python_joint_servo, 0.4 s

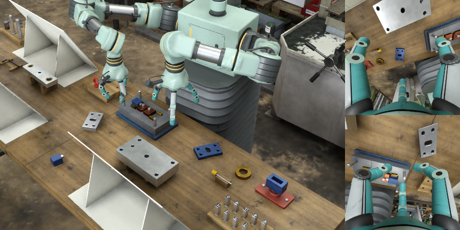R joints 109 43 -100 116 -109 106 -29, 432 -188 138, 0 -1 -100, -38 -92 1, 54, tips 0 -35 147, 30 18 147, -30 18 147. L joints 115 27 -90 94 -110 123 -64, 478 110 250, 0 0 -100, 0 -100 0, 142, tips 0 82 147, 71 -41 147, -71 -41 147. Torso joints 328. Camera 1532 830 1243, -64 -44 -63, -57 82 1
right.servo_j([1.909, 0.743, -1.737, 2.031, -1.909, 1.850, -0.502])
right.gripper.move(0.054)
right.move_thumb(0.000, -0.035, 0.147)
right.move_index(0.030, 0.018, 0.147)
right.move_middle(-0.030, 0.018, 0.147)
left.servo_j([2.002, 0.469, -1.576, 1.641, -1.916, 2.144, -1.109])
left.gripper.move(0.142)
left.move_thumb(0.000, 0.082, 0.147)
left.move_index(0.071, -0.041, 0.147)
left.move_middle(-0.071, -0.041, 0.147)
torso.move(0.328)

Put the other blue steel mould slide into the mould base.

right.servo_j([1.880, 0.731, -1.722, 1.933, -1.941, 1.868, -0.248])
right.move_thumb(0.000, -0.035, 0.146)
